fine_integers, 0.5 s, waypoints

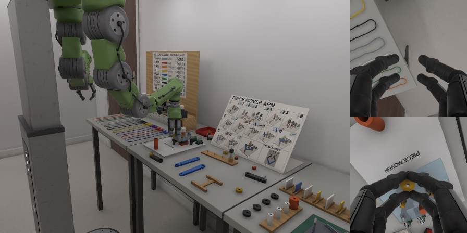R 492 -39 68, 0 0 -100, 45 89 0, 0, tips 19 -9 146, 18 4 145, -18 7 146, -18 -6 146. L 236 550 194, 0 0 -100, -91 43 0, 30, tips 18 23 147, 18 -23 147, -18 -23 146, -18 23 147. Base. Camera -246 -998 480, 59 76 -25, 79 -61 2
49189,-3923,6756,-7313,-30551,-8,0,1886,-901,14568,1842,397,14503,-1842,705,14571,-1842,-571,14555,23606,55039,19450,-16836,26507,14,2973,1833,2264,14651,1842,-2309,14660,-1842,-2279,14633,-1842,2301,14682,0,0,0

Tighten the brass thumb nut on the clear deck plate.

49208,-3968,6750,-20838,-23535,-39,0,1889,841,13762,1842,-1632,13287,-1842,-1607,13267,-1842,1677,13275,23602,55013,19464,-16834,26502,28,2952,1833,2257,14649,1842,-2318,14655,-1842,-2288,14628,-1842,2310,14677,0,16,-1
